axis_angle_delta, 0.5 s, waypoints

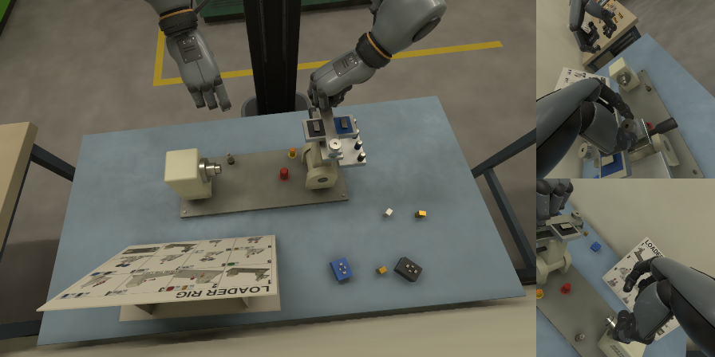R 500 -171 318, 0 0 -100, 97 26 0, 17, tips 17 23 107, 26 69 109, 6 44 75, -13 40 66. L 511 63 278, 1 1 -100, -13 99 0, 9, tips 16 -27 123, 25 -61 125, 6 -45 63, -14 -43 56. Base. Camera 881 -75 752, -40 -1 -92, 10 99 -5

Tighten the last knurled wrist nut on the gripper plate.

right position: 0.1 0.0 0.0; rotation: 0.04 0.34 -0.94 0.6; gripper: 1.7; thumb: 0.0 0.0 0.0; index: 0.0 0.0 0.0; middle: 0.0 0.0 -0.1; ring: 0.0 0.0 0.0
left position: -0.1 -0.2 -0.1; rotation: 0.00 0.01 -1.00 50.6; gripper: 0.0; thumb: 0.2 -1.1 -0.2; index: -0.1 1.3 -0.4; middle: 0.0 0.0 0.0; ring: 0.0 0.0 0.0
base: 0.0 0.0 0.0
